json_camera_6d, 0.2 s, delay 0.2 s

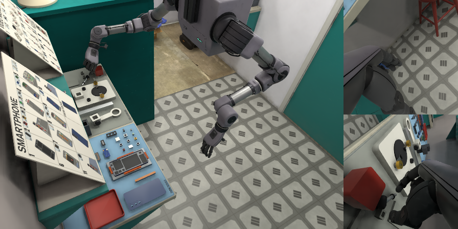R -514 -272 1500, -58 68 45, 37 71 -60, 23, tips 15 20 124, 23 73 126, 5 44 74, -11 40 66, -27 38 60. L 220 160 1274, 29 60 75, 87 -48 4, 96, tips 15 12 123, 26 -105 124, 5 -106 125, -16 -106 122, -40 -102 103. Base. Camera 1857, 5 -68 -73
{"right": {"position": [-0.514, -0.272, 1.500], "rotation": [0.729, 0.174, 0.662, 0.371, 0.712, -0.596], "gripper": 0.023, "thumb": [0.015, 0.020, 0.124], "index": [0.023, 0.073, 0.126], "middle": [0.005, 0.044, 0.074], "ring": [-0.011, 0.040, 0.066], "little": [-0.027, 0.038, 0.060]}, "left": {"position": [0.220, 0.160, 1.274], "rotation": [-0.388, -0.641, 0.663, 0.874, -0.485, 0.043], "gripper": 0.096, "thumb": [0.015, 0.012, 0.123], "index": [0.026, -0.105, 0.124], "middle": [0.005, -0.106, 0.125], "ring": [-0.016, -0.106, 0.122], "little": [-0.040, -0.102, 0.103]}, "base": [0.000, 0.000, 0.000]}

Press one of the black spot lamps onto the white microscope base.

{"right": {"position": [-0.520, -0.257, 1.512], "rotation": [0.724, 0.175, 0.667, 0.371, 0.717, -0.591], "gripper": 0.023, "thumb": [0.015, 0.020, 0.124], "index": [0.023, 0.073, 0.126], "middle": [0.005, 0.044, 0.074], "ring": [-0.012, 0.040, 0.066], "little": [-0.027, 0.038, 0.060]}, "left": {"position": [0.219, 0.160, 1.274], "rotation": [-0.387, -0.641, 0.663, 0.874, -0.484, 0.043], "gripper": 0.096, "thumb": [0.015, 0.012, 0.123], "index": [0.026, -0.105, 0.124], "middle": [0.005, -0.106, 0.125], "ring": [-0.016, -0.106, 0.122], "little": [-0.040, -0.102, 0.103]}, "base": [0.000, 0.000, 0.000]}
